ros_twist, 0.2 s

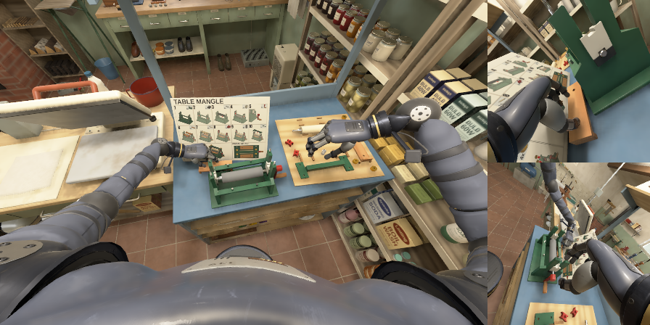R 428 -208 312, 2 26 -97, 8 96 26, 40, tips 15 19 124, 24 75 125, 6 75 125, -10 40 66, -21 39 60. L 530 186 50, 8 -37 -93, -19 91 -37, 33, tips 15 -14 125, 15 -81 126, 6 -43 74, -10 -40 66, -21 -39 60. Base. Camera 117 3 747, 52 3 -85, 6 -100 0

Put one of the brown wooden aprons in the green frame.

right_twist: {linear: {x: 0.000, y: 0.000, z: 0.000}, angular: {x: 0.00, y: 0.00, z: 0.00}}
right_gripper: {position: 0.040}
right_thumb: {thumb_x: 0.000, thumb_y: 0.000, thumb_z: 0.000}
right_index: {index_x: 0.000, index_y: 0.000, index_z: 0.000}
right_middle: {middle_x: 0.000, middle_y: 0.000, middle_z: 0.000}
right_ring: {ring_x: 0.000, ring_y: 0.000, ring_z: 0.000}
right_little: {little_x: 0.000, little_y: 0.000, little_z: 0.000}
left_twist: {linear: {x: -0.017, y: 0.079, z: 0.002}, angular: {x: 0.00, y: 0.00, z: 0.00}}
left_gripper: {position: 0.043}
left_thumb: {thumb_x: 0.000, thumb_y: 0.000, thumb_z: 0.000}
left_index: {index_x: 0.000, index_y: 0.000, index_z: 0.000}
left_middle: {middle_x: 0.000, middle_y: 0.000, middle_z: 0.000}
left_ring: {ring_x: 0.000, ring_y: 0.000, ring_z: 0.000}
left_little: {little_x: 0.000, little_y: 0.000, little_z: 0.000}
cmd_vel: {linear: {x: 0.000, y: 0.000}, angular: {z: 0.00}}
